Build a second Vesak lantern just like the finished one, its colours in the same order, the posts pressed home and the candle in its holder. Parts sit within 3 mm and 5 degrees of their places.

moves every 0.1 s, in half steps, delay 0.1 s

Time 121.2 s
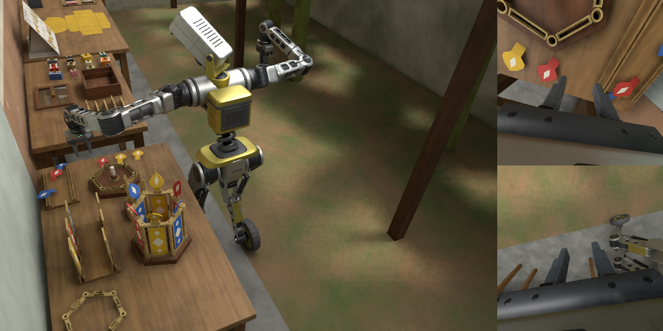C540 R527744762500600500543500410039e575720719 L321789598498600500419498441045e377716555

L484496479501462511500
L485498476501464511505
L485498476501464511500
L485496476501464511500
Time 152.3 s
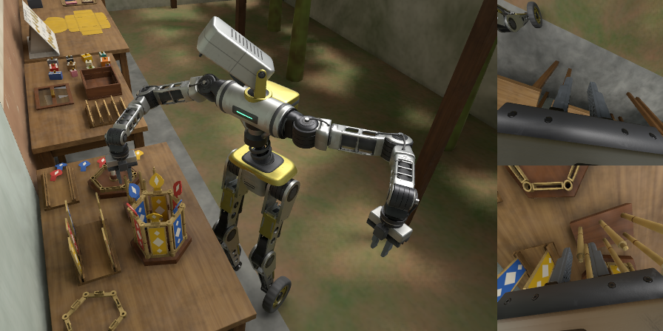C540 R385776541500600500591500542029e400718611 L605733431500600500559500420027e625688499

R502520500
R500512500
R500506500
hold
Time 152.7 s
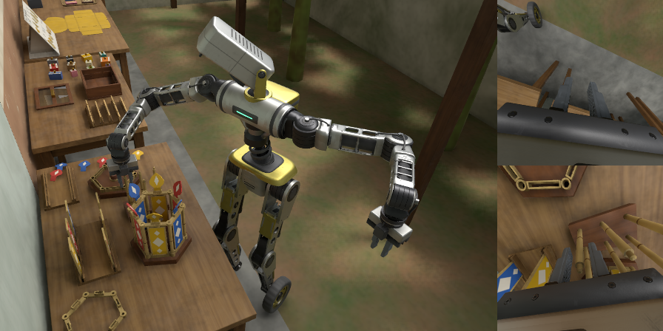C540 R385780541500600500591500542029e401720611 L605733431500600500559500420027e625688499

R500500500
hold
R500498500500500500471
hold
R500500500
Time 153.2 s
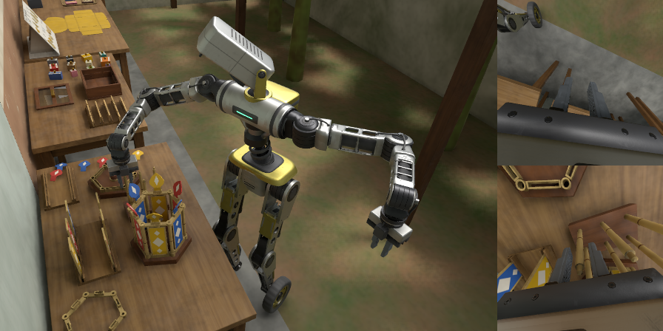C540 R385781541500600500591500542021e401720611 L605733431500600500559500420027e625688499

hold
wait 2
R500496500
R500490500
R500482500
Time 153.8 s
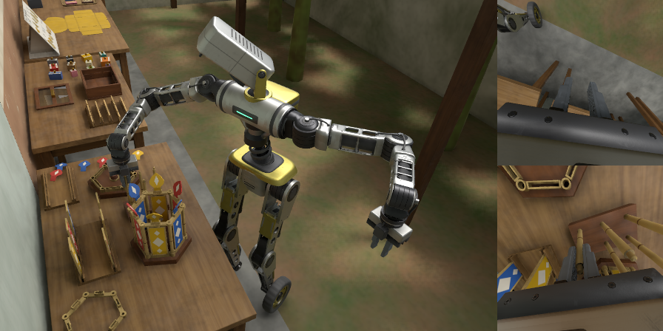C540 R385780541500600500591500542011e401720611 L605733431500600500559500420027e625688499

R500474500
R500462500
R500452500
R500440500
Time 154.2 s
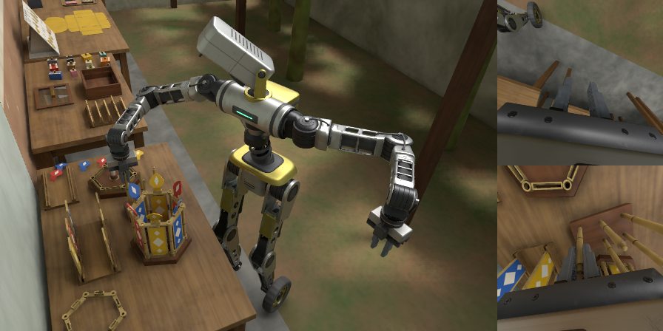C540 R385774541500600500591500542011e400718611 L605733431500600500559500420027e625688499

R496432502
R490434508
R477442515
R461462526
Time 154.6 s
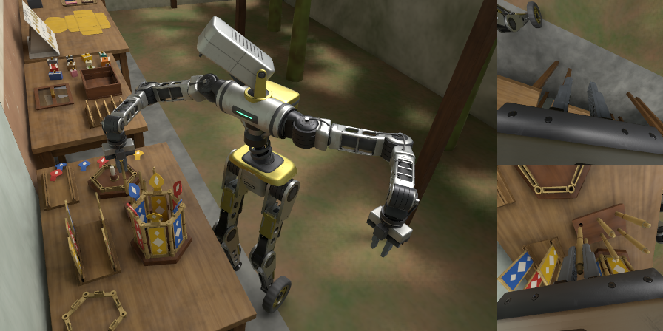C540 R384760542500600500591500542011e399714612 L605733431500600500559500420027e625688499

R446478535
R436490545
R432496549
R429498553
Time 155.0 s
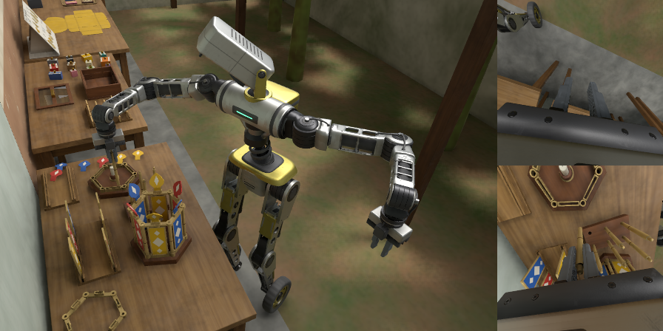C540 R372756550500600500591499542011e399710615 L605733431500600500559500420027e625688499

R427498553
R427498551
R427498551
R428498549
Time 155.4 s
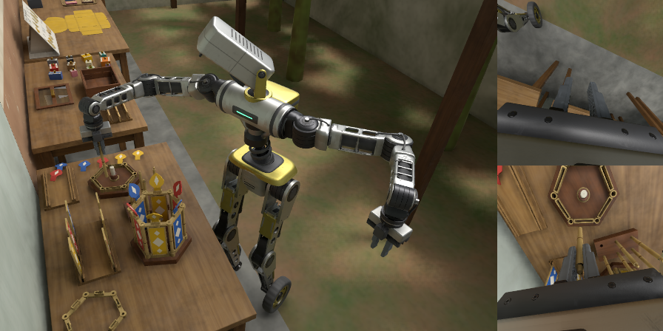C540 R357755561501600500591499542011e400708618 L605733431500600500559500420027e625688499

R428498549
R430498549
R434500545
R446510535
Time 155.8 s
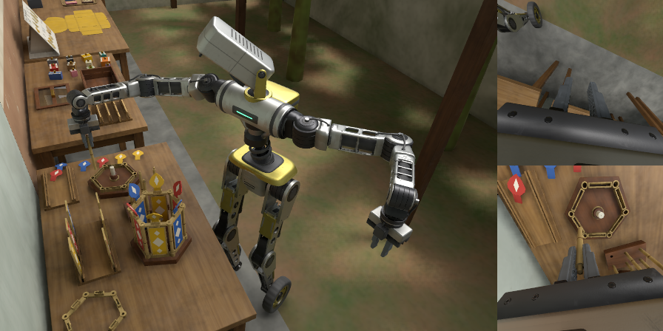C540 R342755571501600500591499542011e399707616 L605733431500600500559500420027e625688499

R463522524
R479534513
R490542504
R496544502
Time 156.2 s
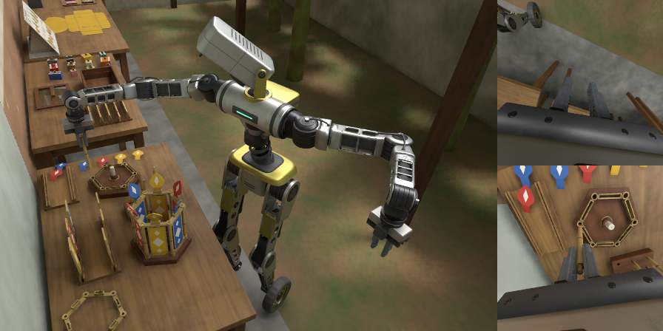C540 R335760576500600500591500542011e398708611 L605733431500600500559500420027e625688499

R500538500
R502526500
R500516500
hold
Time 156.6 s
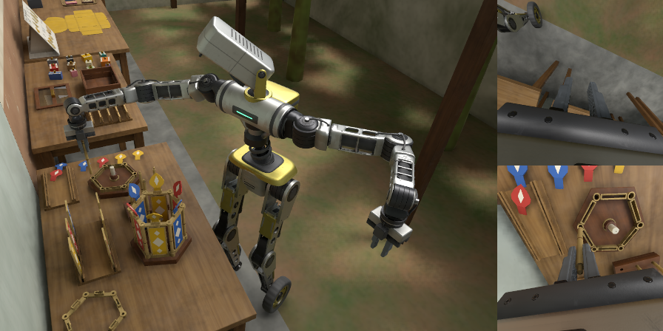C540 R335767576500600500591500542011e398711610 L605733431500600500559500420027e625688499

hold
hold
R500502500
R502506500
R502510498
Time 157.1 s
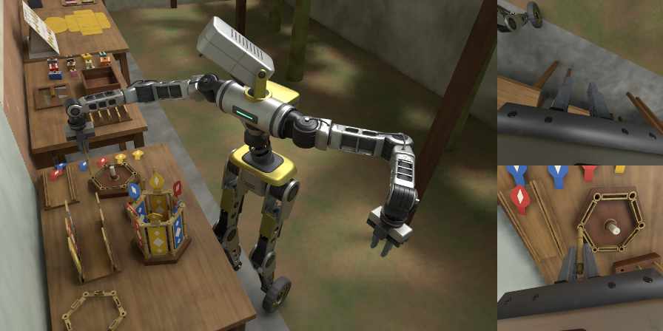C540 R334768576500600500591500542011e398711610 L605733431500600500559500420027e625688499

R502512500
R502514500e500498502
R502512498
R500510498
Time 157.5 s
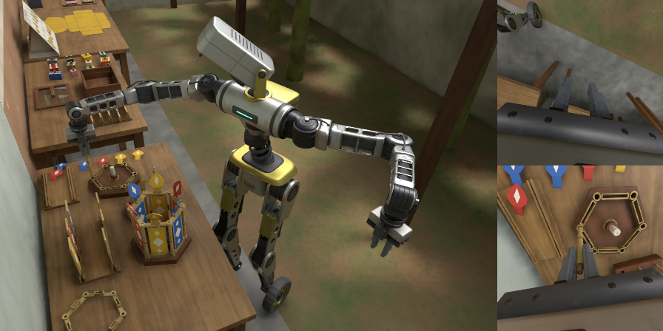C540 R335771576500600501591500542011e398712610 L605733431500600500559500420027e625688499

R502508498
R500504500
hold
hold
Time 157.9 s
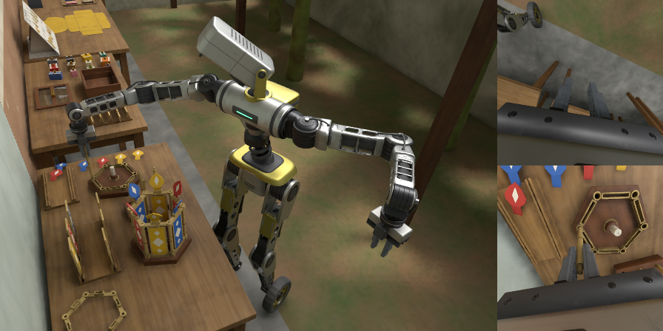C540 R335772576500600500591500542011e398712610 L605733431500600500559500420027e625688499

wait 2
R500502500
R500504500
R500506500
R500506500
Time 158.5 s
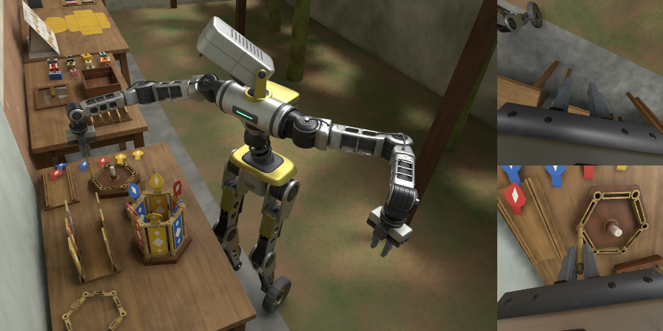C540 R335773576500600500591500542011e398712610 L605733431500600500559500420027e625688499

R500508500
R500508500
R500508500
R500508500
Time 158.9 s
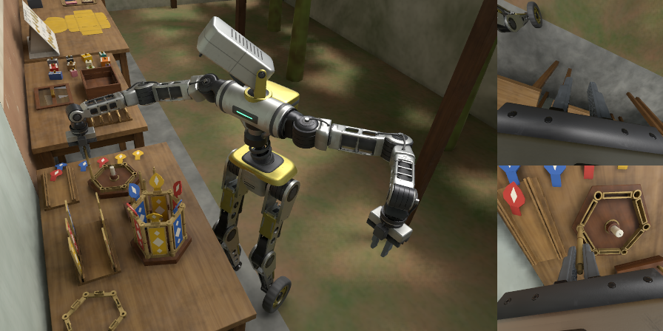C540 R335774576500600500591500542011e398713610 L605733431500600500559500420027e625688499

R500508500
R500506500
R500504500
hold
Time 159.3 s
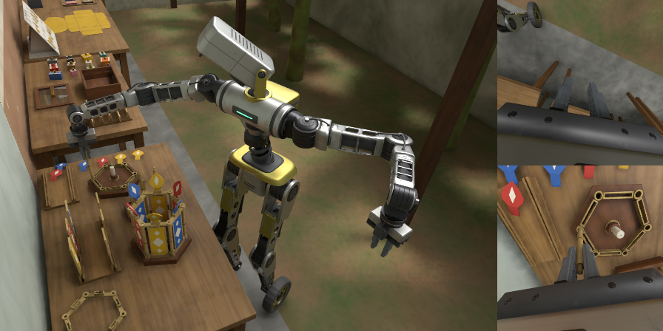C540 R335776576500600500591500542011e398713609 L605733431500600500559500420027e625688499

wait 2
R500502500
hold
R500504500
R500506500
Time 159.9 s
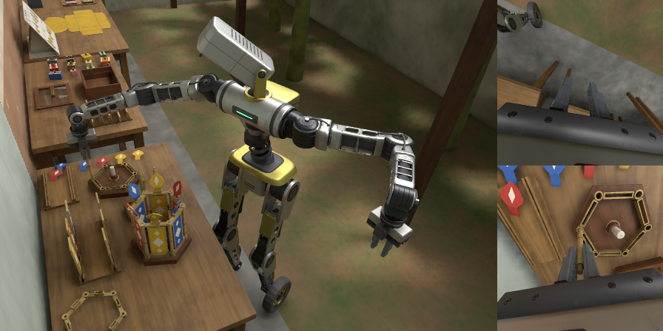C540 R335776576500600500591500542011e398713609 L605733431500600500559500420027e625688499

R500508500
R500508500
R500508500
R500510500
R500514500
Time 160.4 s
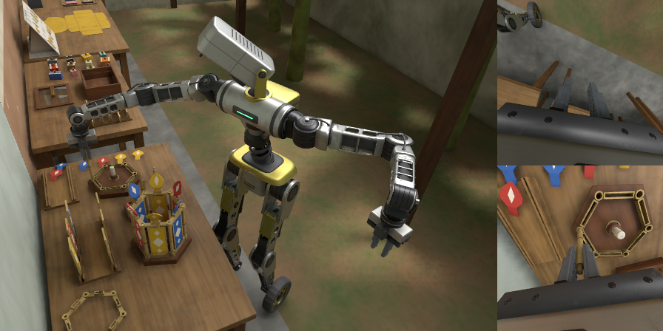C540 R335777576500600500591500542011e398714609 L605733431500600500559500420027e625688499

R500516500
R500518500
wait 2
R500516500
R500514500
R500510500
R500506500
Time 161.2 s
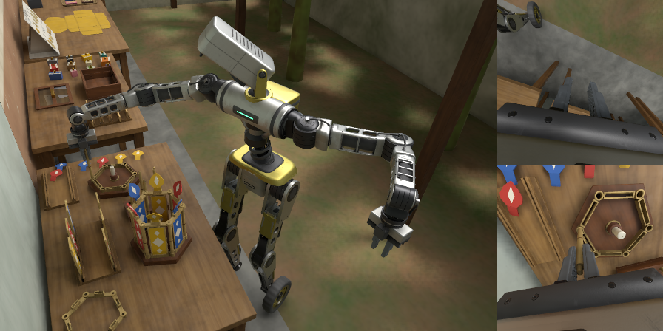C540 R335777576500600500591500542011e398714609 L606733431500600500559500420027e625688499

R500504500
R500500500
R500498500
R500496500
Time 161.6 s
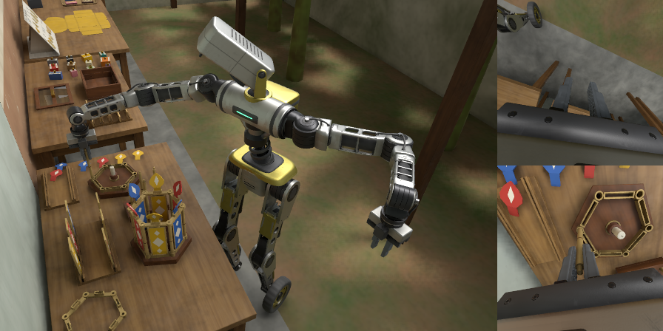C540 R335777576500600500591500542011e398714609 L605733431500600500559500420027e625688499

hold
hold
R500496500500500500518
hold
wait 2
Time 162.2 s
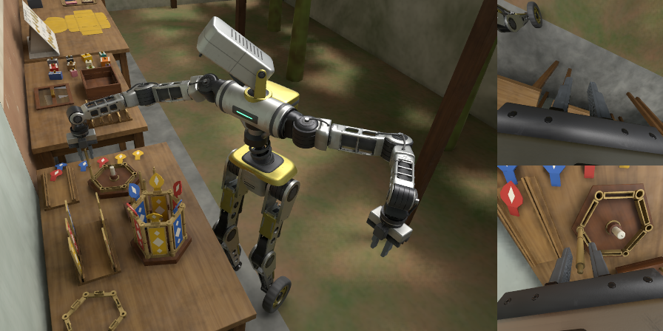C540 R335776576500600500591500542029e398714609 L605732431500600500559500420027e625688499

hold
hold
R500492500
R500482500
R500466500
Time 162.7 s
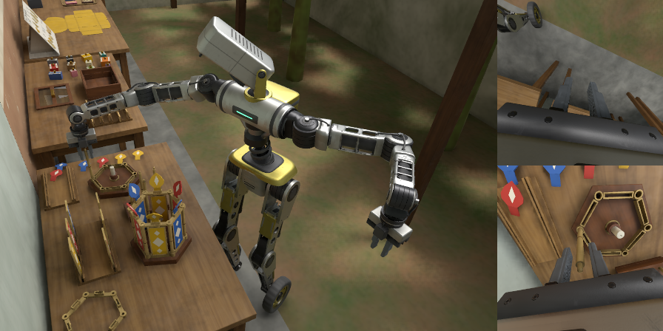C540 R335775576500600500591500542029e398713609 L605733431500600500559500420027e625688499

R500450500
R502436500
R506434496
R518444491
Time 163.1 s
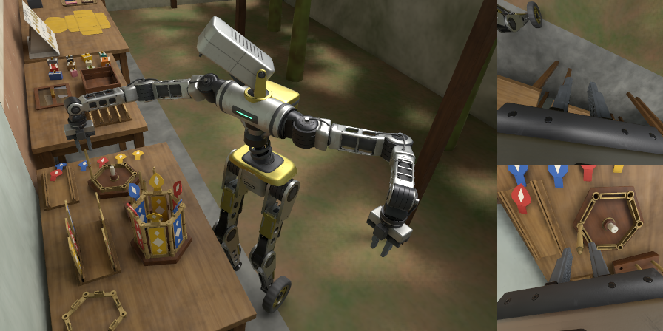C540 R335764576500600500591500542029e398710611 L605733431500600500559500420027e625688499

R535456486
R555474477
R572490469
R580498466
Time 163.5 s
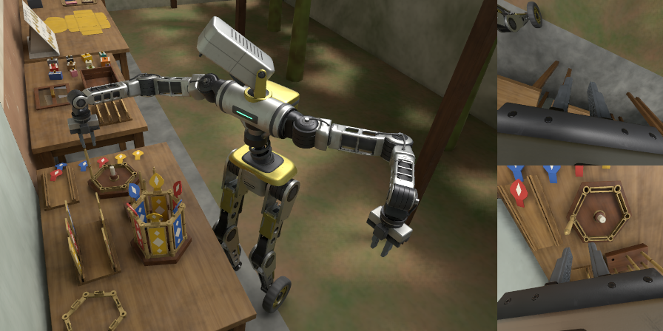C540 R344756572500600500591500542029e399707617 L605733431500600500559500420027e625688499

R582500466
R584502464
R584502464
R582502464
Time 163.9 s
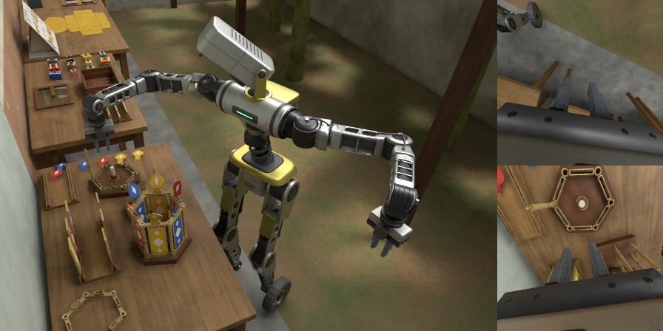C540 R362756564499600501591500542029e401705624 L605733431500600500559500420027e625688499

R582500464e502492506
R582500464
R582498464
R582502464
